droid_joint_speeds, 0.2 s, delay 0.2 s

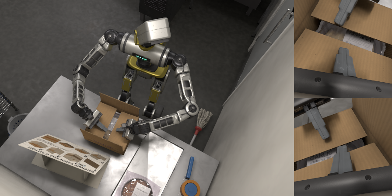R joints 55 26 -43 76 -84 68 -52, 559 -32 103, 14 85 -52, 99 -16 1, 0. L joints 78 37 -79 86 -71 55 -43, 529 40 97, 12 -71 -69, -99 -16 -2, 0. Torso joints 407. Base. Camera 957 289 1562, -43 -11 -90, -38 92 7

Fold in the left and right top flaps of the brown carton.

[0.04, -0.19, -0.11, -0.07, -0.10, -0.12, 0.09, 1.00, -0.04, 0.06, 0.14, 0.02, 0.15, 0.00, -0.15, 0.86, 0.000, 0.000, 0.000, 0.00]
